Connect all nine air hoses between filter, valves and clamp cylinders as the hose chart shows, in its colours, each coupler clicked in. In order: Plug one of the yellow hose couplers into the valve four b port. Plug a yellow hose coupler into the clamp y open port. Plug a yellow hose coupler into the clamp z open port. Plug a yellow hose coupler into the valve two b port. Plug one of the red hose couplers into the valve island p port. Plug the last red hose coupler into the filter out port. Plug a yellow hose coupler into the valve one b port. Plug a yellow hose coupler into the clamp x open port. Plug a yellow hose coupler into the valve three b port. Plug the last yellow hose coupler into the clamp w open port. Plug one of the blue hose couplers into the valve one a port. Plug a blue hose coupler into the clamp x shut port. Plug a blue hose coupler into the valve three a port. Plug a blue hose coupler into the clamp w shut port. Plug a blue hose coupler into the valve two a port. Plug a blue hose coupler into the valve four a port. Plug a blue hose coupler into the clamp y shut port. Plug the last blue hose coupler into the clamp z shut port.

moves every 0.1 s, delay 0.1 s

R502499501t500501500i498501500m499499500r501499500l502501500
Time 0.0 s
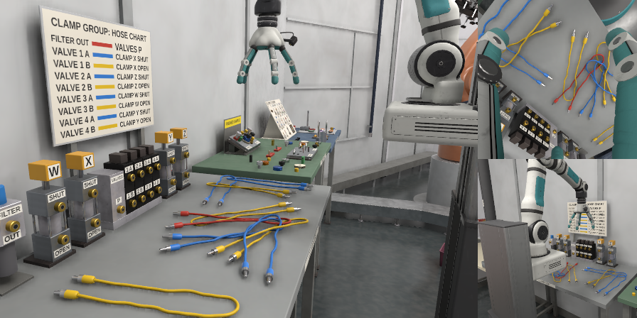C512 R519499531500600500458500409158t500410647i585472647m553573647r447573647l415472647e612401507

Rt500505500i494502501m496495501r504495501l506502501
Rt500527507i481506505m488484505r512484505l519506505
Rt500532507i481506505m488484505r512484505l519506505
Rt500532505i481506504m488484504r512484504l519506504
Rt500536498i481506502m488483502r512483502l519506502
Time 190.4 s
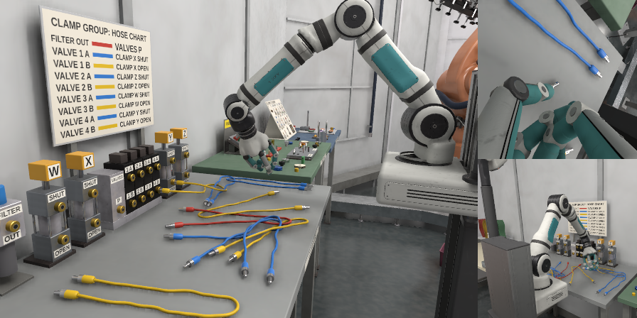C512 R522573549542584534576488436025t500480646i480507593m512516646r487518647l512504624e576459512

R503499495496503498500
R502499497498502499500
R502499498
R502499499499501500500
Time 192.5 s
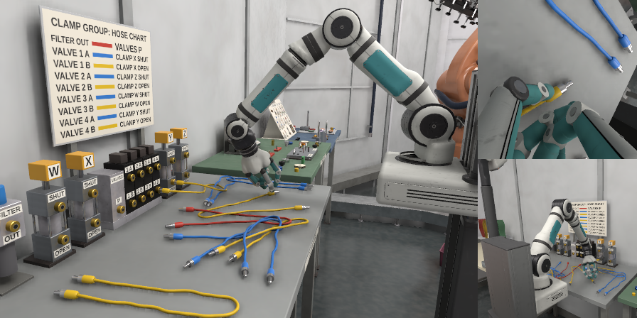C512 R525588548545585529573484434025t500480646i480507593m512516646r487518647l512504624e569465515

hold
R502500501
R503502502
R504504502500499500500
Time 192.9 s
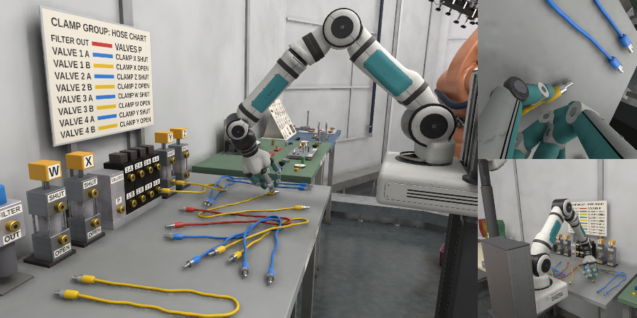C512 R525589549545585529573484434025t500480646i480507593m512516646r487518647l512504624e569465515

R505505502
R505505502500499500500
R503505502
R502504501
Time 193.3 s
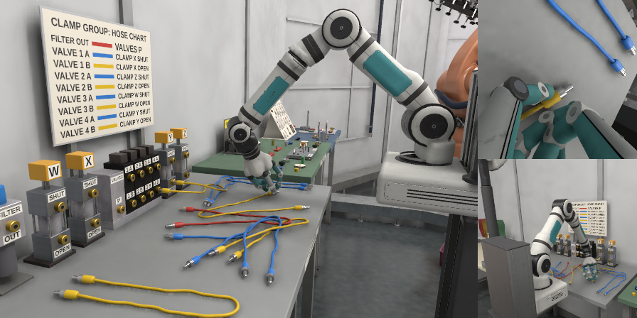C512 R527591549545585529574483435025t500480646i480507593m512516646r487518647l512504624e569465515

R502503501
R502502500
R501502500
hold
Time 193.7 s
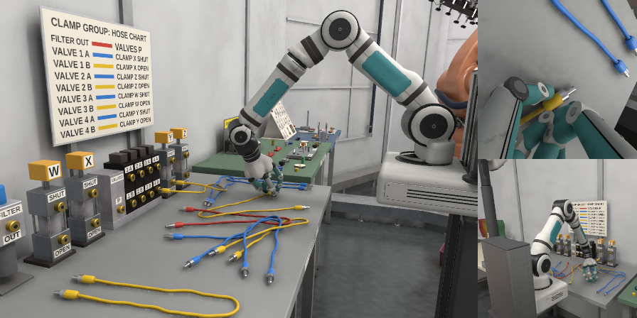C512 R527593549544585529574483435025t500480646i480507593m512516646r487518647l512504624e568466516

hold
Rr499500500
Rr498500499
Rt500504500r504493500
hold
Rr505493500
Rr505493499
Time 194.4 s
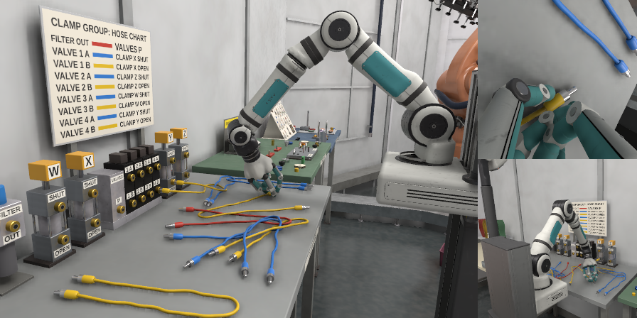C512 R527593549544585529574483435019t500483646i480507593m512516646r490513647l512504624e568466516

Rr505493499
Rr505494499
Rt500504498r505494498
Rt500510494r506492497
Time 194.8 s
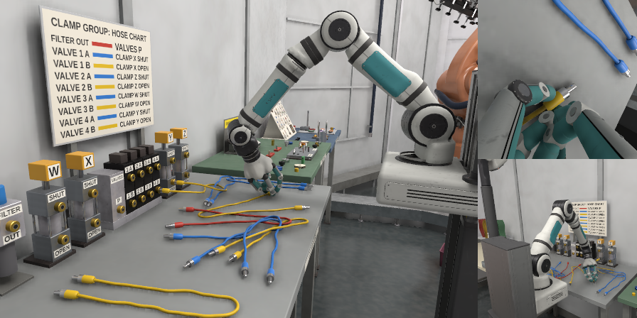C512 R527593549544585529574483435016t500482647i480507593m512516646r494509648l512504624e568466516

Rt500512492r507490495
Rr508486491
Rt500507495r506485491
hold
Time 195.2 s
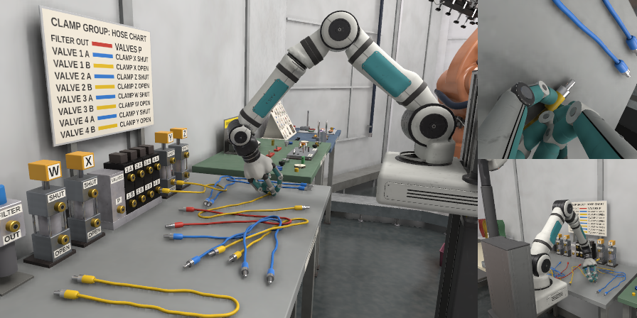C512 R527593549544585529574484435014t500486644i480507593m512516646r496510649l512504624e568466516

hold
R501497501
R501495501
R501493500
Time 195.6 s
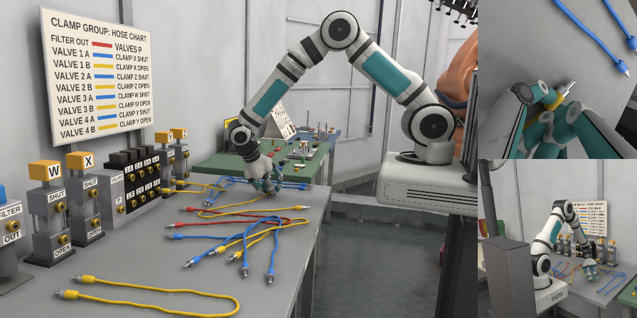C512 R527592549544585529574484435014t500485644i480507593m512516646r495509649l512504624e569466516

R502492500
R502490501
R501489501
R501491500
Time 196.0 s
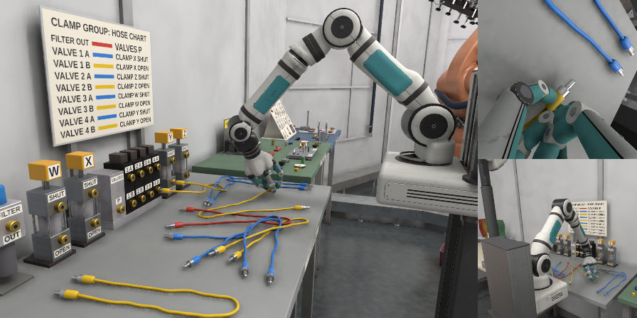C512 R527589550544585529574484435014t500485644i480507593m512516646r495509649l512504624e571464515

R501494500
R501496500
hold
hold
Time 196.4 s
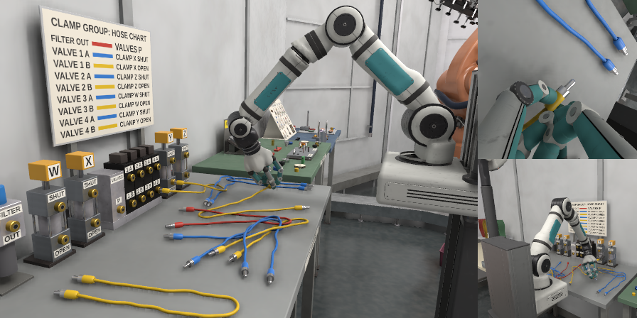C512 R527586549544585529574484435014t500486644i480507593m512516646r495509649l512504624e571463515

hold
R500498502499498501500
R497495503499496501500
R493491505500494501500
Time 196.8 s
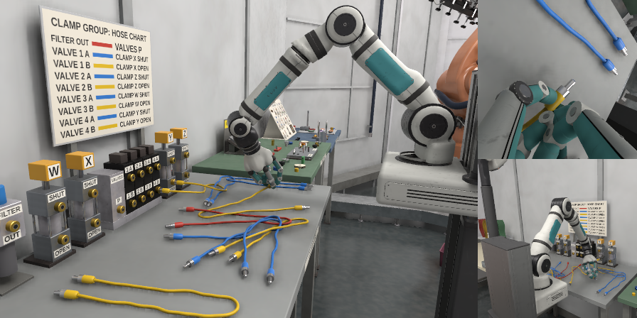C512 R526586550543585530576484437014t500486644i480507593m512516646r495509649l512504624e572462515

R489488507500492501500
R486485508499489501500
R484485508499487501500
R483487505500486500500
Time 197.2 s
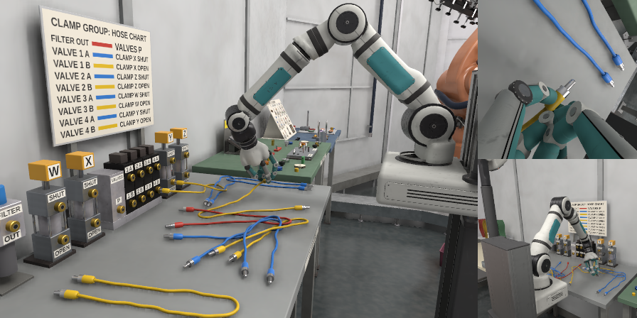C512 R520581553538586535584484448014t500485644i480507593m512516646r495509649l512504624e573461514

R482490503500487500500
R482494501500487501500
R482496500500487501500
R481496499500487501500
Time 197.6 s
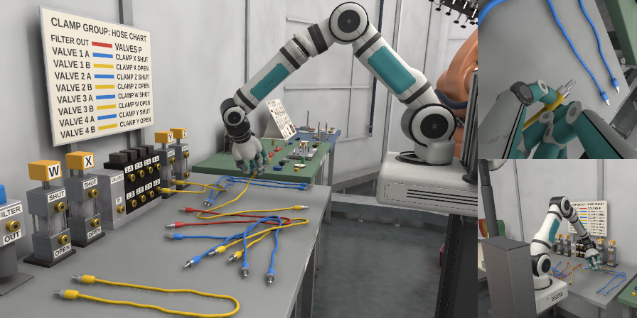C512 R512577554530586542593484467014t500485644i480507593m512516646r496509649l512504624e573461513

R481496498500487500500
R481496497500487500500
R481496497500487501500
R482496495500486501500
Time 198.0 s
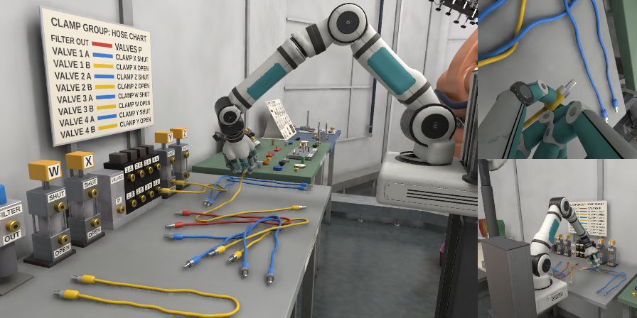C512 R502576553521586547598484485014t500485644i480507593m512516646r496509649l512504624e571462511

R481497493500486500500
R480497491500487500500
R480498489500487500500
R480498486500486501500
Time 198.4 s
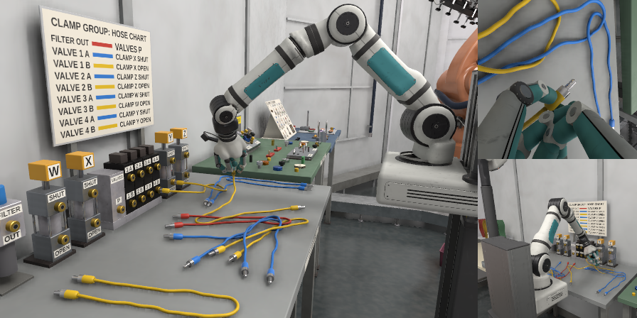C512 R493575550511586550599484506014t500485644i480507593m512516646r496509649l512504624e569464508

R480498486500486501500
R480497485500487501500
R481497485500487500500
R483497486500488500500
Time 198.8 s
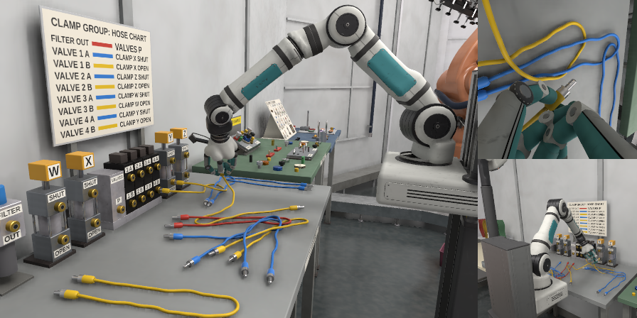C512 R483575543500586551595484526014t500485644i480507593m512516646r496509649l512504624e568465505

R486498488500490501500
R490498492500493501500
R494498495500495500500
hold
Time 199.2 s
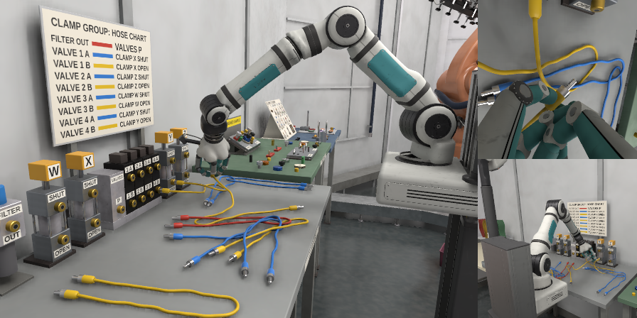C512 R477574538493586551591484539014t500486644i480507593m512516646r496510648l512504624e567466504

hold
hold
hold
hold
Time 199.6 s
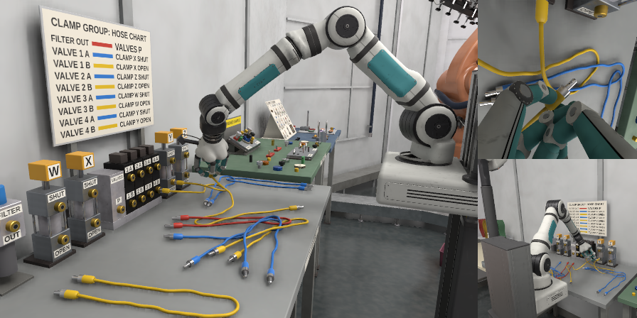C512 R476574538493586551590484540014t500485644i480507593m512516646r497509648l512504624e567465504

hold
hold
hold
hold
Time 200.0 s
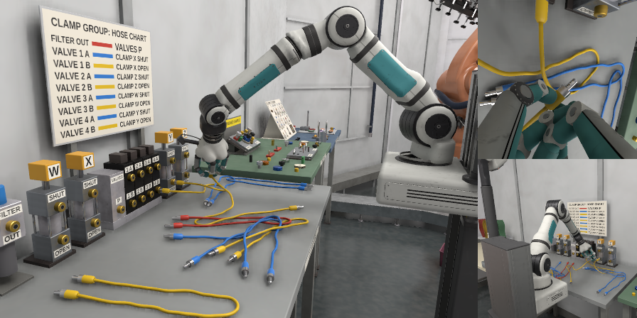C512 R476574538493586551590484540013t500485644i480507593m512516646r497509648l512504624e567465504

hold
hold
hold
hold
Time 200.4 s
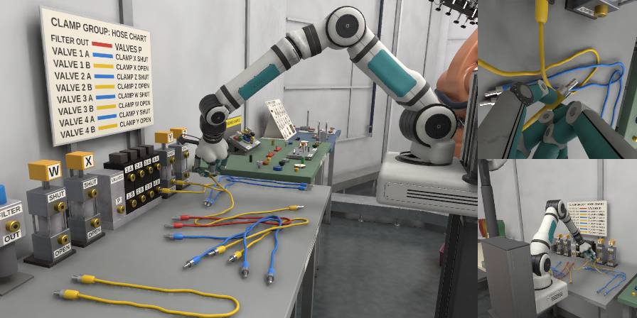C512 R476574538493586551590484540013t500485644i480507593m512516646r497509648l512504624e567465504

hold
hold
Rt500501498
hold
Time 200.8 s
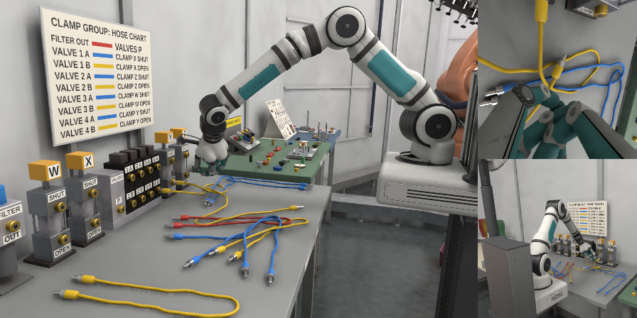C512 R476574538493586551590484540005t500490642i480507593m512516646r499501644l512504624e567465504

Rt500501499
Rt500502499
hold
Rt500502499
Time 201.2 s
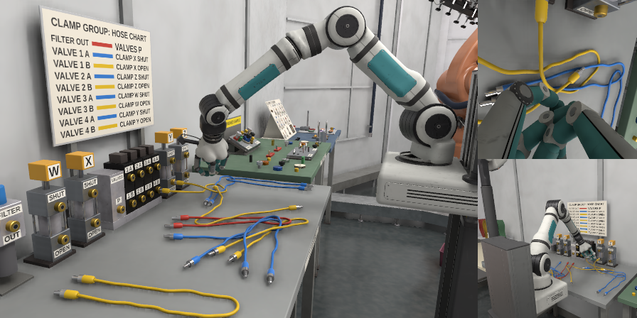C512 R476574538493586551590484540006t500488641i480507593m512516646r499500644l512504624e567465504

hold
Rt500501500
hold
Rt500501500
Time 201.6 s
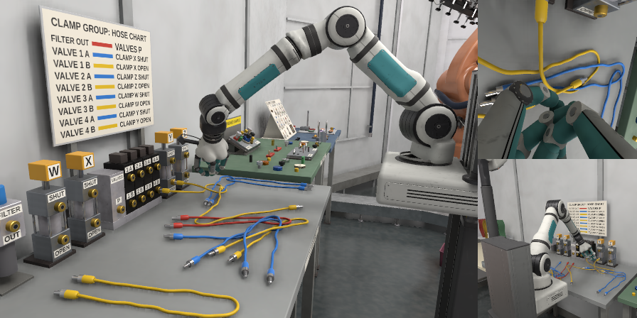C512 R476574538493586551590484540006t500488642i480507593m512516646r499500644l512504624e567465504

Rt500501500
Rt500500501
hold
Rt500499502
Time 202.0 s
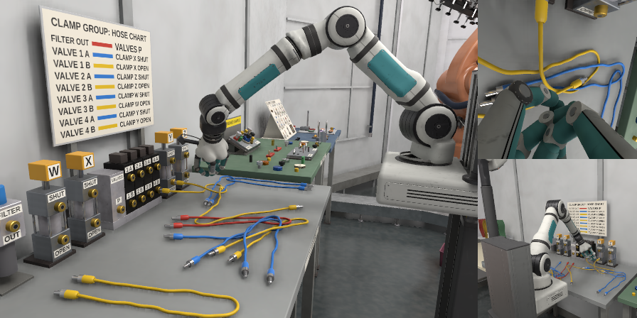C512 R476574538493586551590484540006t500488643i480507593m512516646r499501644l512504624e567465504

Rt500499502
Rt500499502m504505500r496507502
Rt500499501r496507502
Rr496507501
Rr495507501
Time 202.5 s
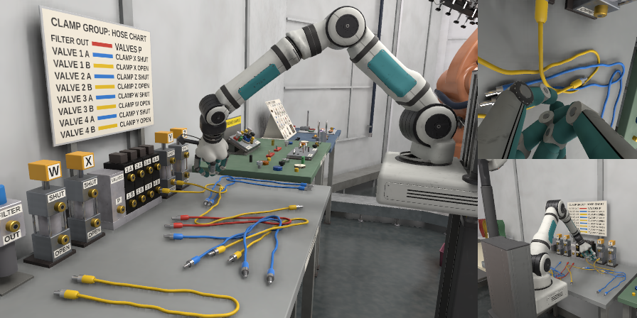C512 R476574538493586551590484540014t500486645i480507593m515520646r496505645l512504624e567465504

Rr495507502
hold
hold
hold
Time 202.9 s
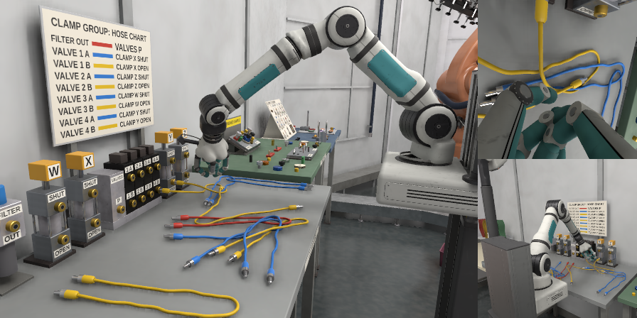C512 R476574538493586551590484540021t500486645i480507593m516521646r491512646l512504624e567465504

Rr499501500
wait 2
Rt500499501
Rt500498501
R502500502499501500500
R503502506497502500500
R504505511494504500500
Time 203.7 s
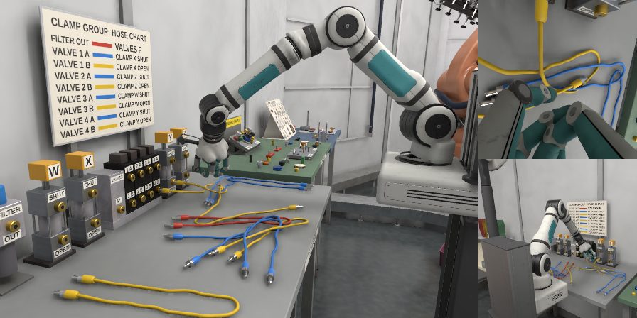C512 R476574539493586550591484539023t500484646i480507593m516521646r491513646l512504624e567466504

R506508515491507500500
R507509518490508500500
R507510519490508500500
R507510519490508500500
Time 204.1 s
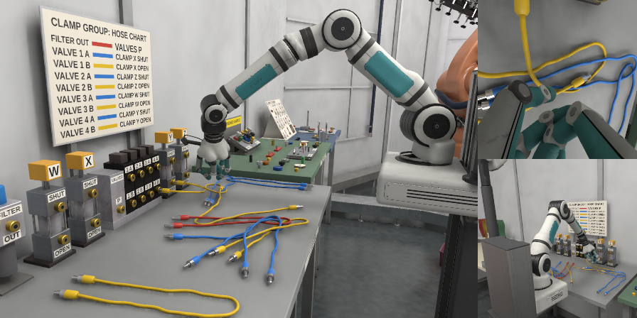C512 R478578544497591541594488533023t500484646i480507593m516521646r490513646l512504624e566467509

R507511519490507500500
R507509517490507500500
R506506513492506500500
R504504508495503500500
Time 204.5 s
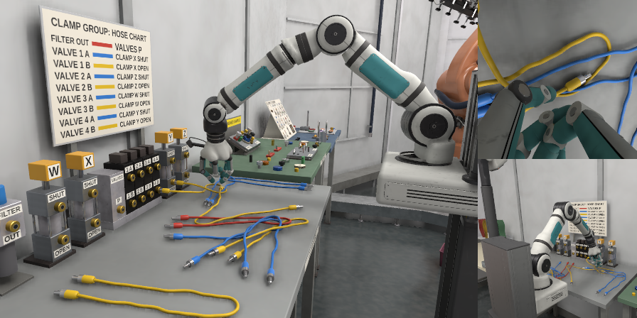C512 R481583552502597525597492522023t500484646i480507593m516521646r490513646l512504624e565470517

R502501504
hold
hold
hold
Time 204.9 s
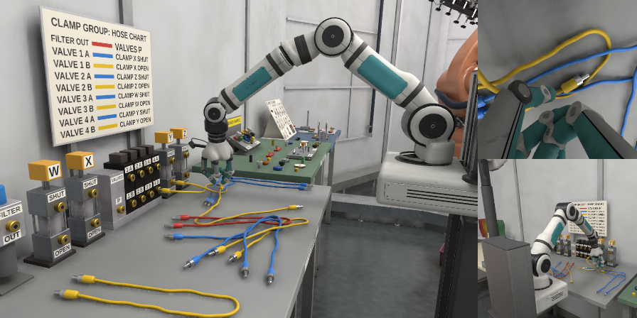C512 R482584553502597522598493521023t500484646i480507593m516521646r490513646l512504624e565470518

R502501500501499500500
R503503501503498500500
R504504502504497500500
R504505502505495500500
R504506502505495500500
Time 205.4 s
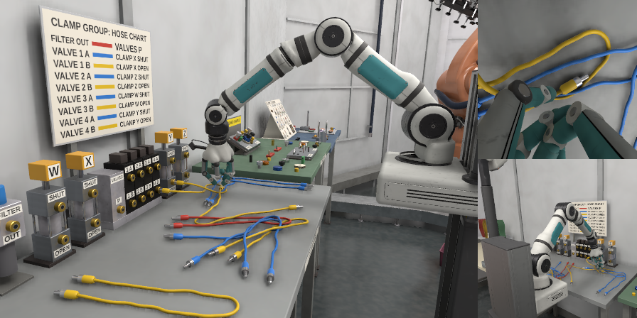C512 R483586554502596527597492524023t500484646i480507593m516521646r490513646l512504624e565470517

R503506502504496500500
R502505502
R502504502501499500500
R502504502
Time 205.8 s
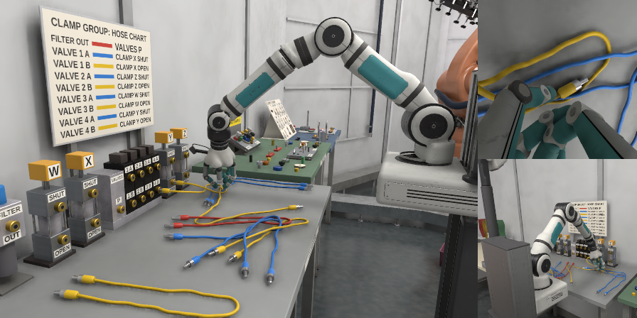C512 R483589555500595531595490528023t500484646i480507593m516521646r490513646l512504624e564470517

R502504501
R501503501
hold
R501500500
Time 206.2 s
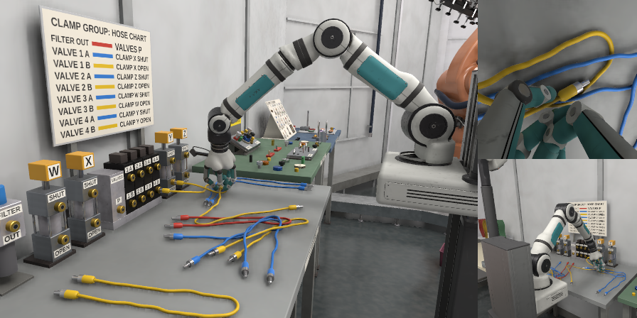C512 R483591555500595532595490529023t500484646i480507593m516521646r490513646l512504624e564471517

hold
hold
hold
R501500501
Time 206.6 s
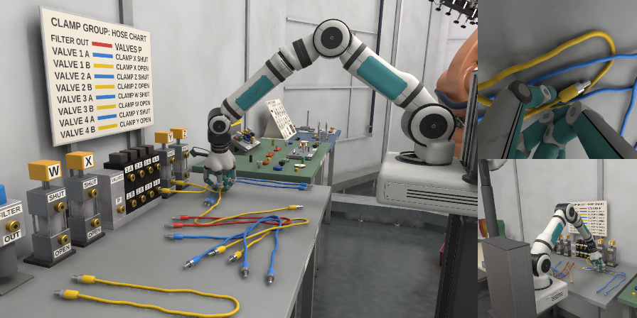C512 R483591555500595532595490529023t500484646i480507593m516521646r490513646l512504624e564471517

R501501502
R501500502
hold
hold
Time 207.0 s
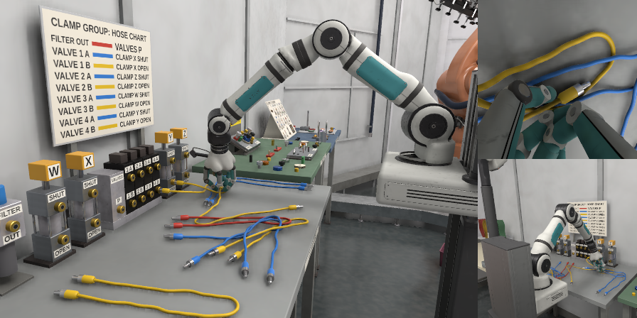C512 R483591555500595532595490529023t500484646i480507593m516521646r490513646l512504624e564472517

Rt500508500r505493499
hold
Rr505493499
hold
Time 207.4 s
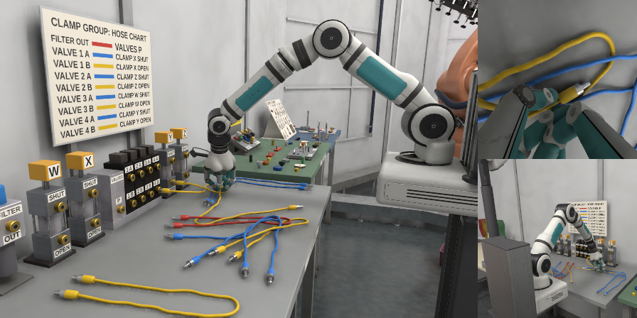C512 R483591555500595532595490529016t500489647i480507593m516521646r493509646l512504624e564471517

hold
hold
Rt500503499
Rt500504498
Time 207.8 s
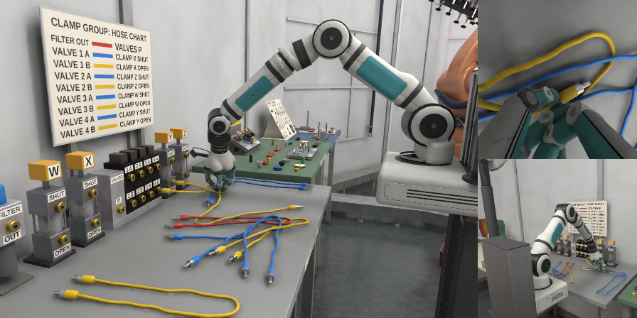C512 R483591555500595532595490529015t500489648i480507593m516521646r494507647l512504624e564471517

hold
Rt500504497
hold
hold
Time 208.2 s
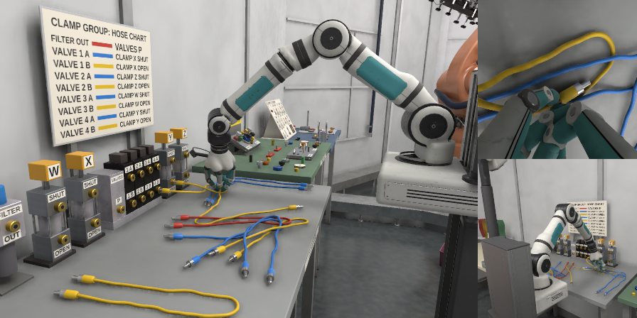C512 R483591555500595532595490529014t500490647i480507593m516521646r495507647l512504624e564471517

R501497501t500504498
R501494500
R501491500
R501489501
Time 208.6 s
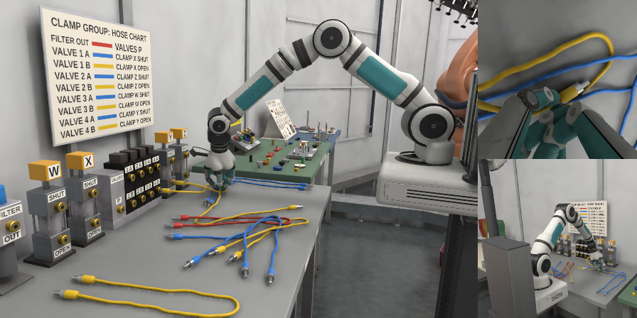C512 R483590555500595532595490529014t500491647i480507593m516521646r495508647l512504624e564471517

R501488501
R502488500
R502489500
R501491500
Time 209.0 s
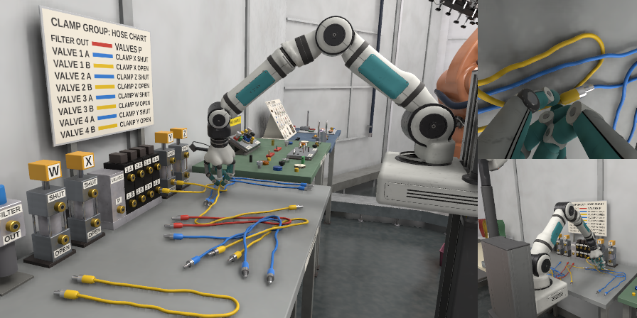C512 R483586555500595532595490529014t500491647i480507593m516521646r495508647l512504624e566469517

hold
R501498501
hold
hold
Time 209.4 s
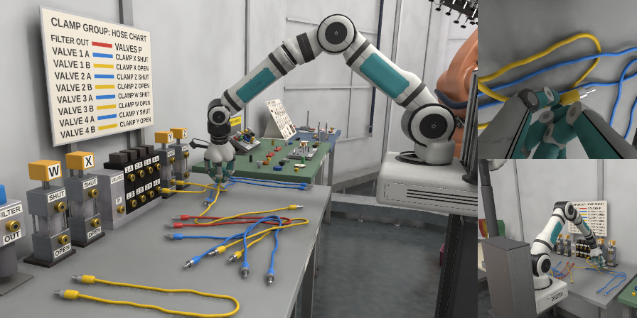C512 R483584555500595532595490529014t500491647i480507593m516521646r495508647l512504624e566468516

hold
hold
hold
hold
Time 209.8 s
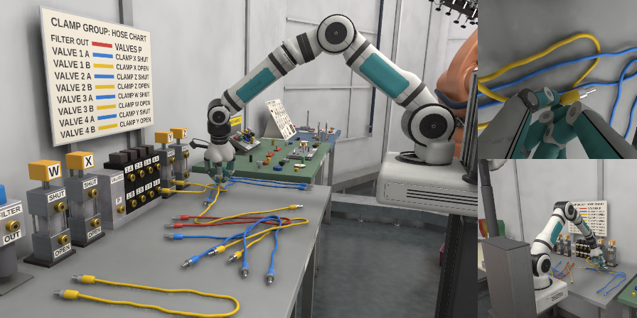C512 R483584555500595532595490529014t500491647i480507593m516521646r495508647l512504624e566468517

hold
hold
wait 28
R501498500500499500500
R500498501500497500500
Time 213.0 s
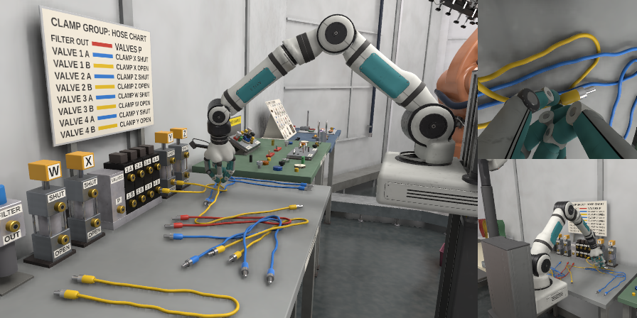C512 R483584555500595532595490529014t500491647i480507593m516521646r495508647l512504624e566468516

R500497501501494500500
R500497502501491499500
R499496502501489499500
R499496502501488498500
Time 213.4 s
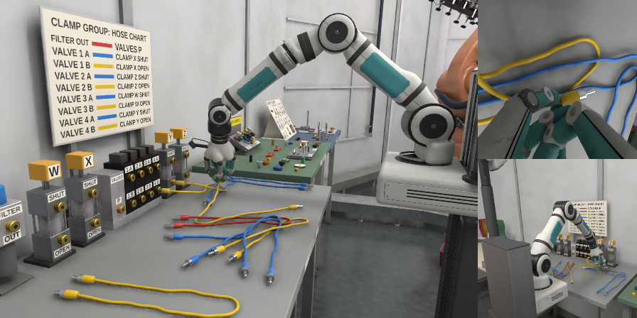C512 R482583556498594533591489539014t500491647i480507593m516521646r495508647l512504624e567467516

R500496502501487498500
R499496502501487498500
R499496502502487499500
R499496502502487499500
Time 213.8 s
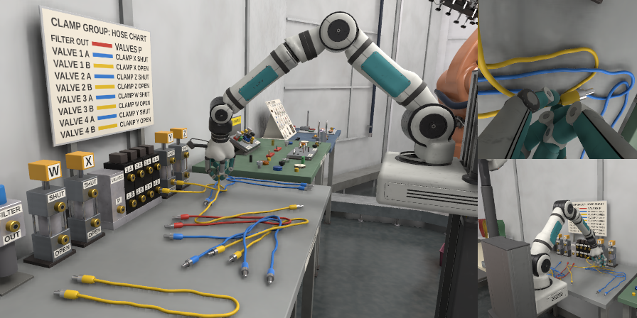C512 R481582557494594534582485556014t500491647i480507593m516521646r495508647l512504624e568466516

R499495501502487498500
R499495502501488498500
R499496502501488498500
R500496502502487498500
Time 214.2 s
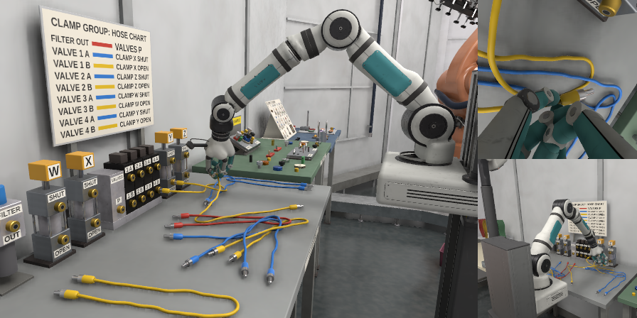C512 R480580557491593535571482568014t500491647i480507593m516521646r495508647l512504624e569465516

R499497501502487498500
R499497502502487498500
R498498503502487499500
R498499503501487499500
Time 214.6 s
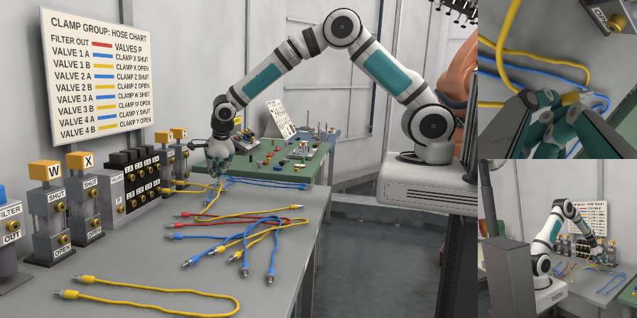C512 R479579558486593535553477582014t500491647i480507593m516521646r494508647l512504624e570464516

R499500503501487498500
R499500503501487498500
R499500502501488499500
R498500503502488499500
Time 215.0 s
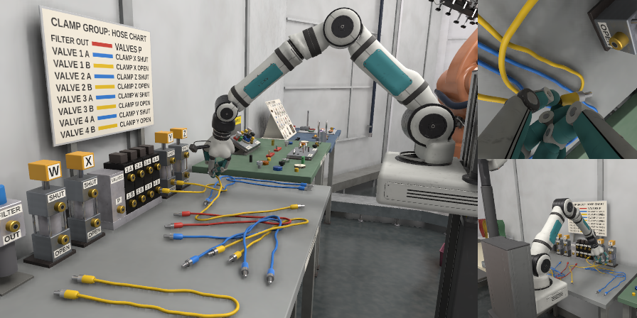C512 R478580559482592533535474590014t500491647i480507593m516521646r494508647l512504624e571464517

R498500503502487499500
R498500503502487499500
R499499503502487499500
R499500503502487499500
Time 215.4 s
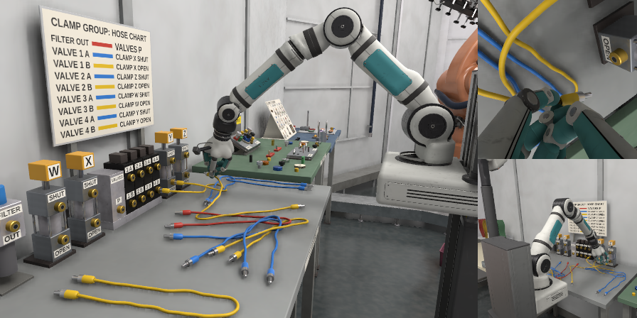C512 R476580560477592532516471594014t500491647i480507593m516521646r494508647l512504624e571464518

R499500503502488499500
R498500503503488499500
R498500503503489499500
R497501503502491499500
